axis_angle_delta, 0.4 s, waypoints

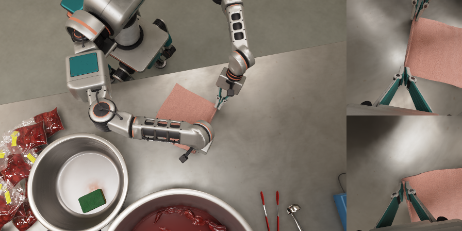R 741 -395 31, 5 -1 -100, -99 -10 -5, 7. L 719 -178 34, 5 -44 -90, -99 -11 0, 2. Camera 748 -588 1219, -14 21 -97, 83 55 0

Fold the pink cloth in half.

right position: -2.4 -0.4 5.4; rotation: 0.07 -1.00 -0.01 6.6; gripper: 0.7
left position: -2.5 -0.3 5.4; rotation: 0.10 -0.99 -0.03 7.1; gripper: 0.0
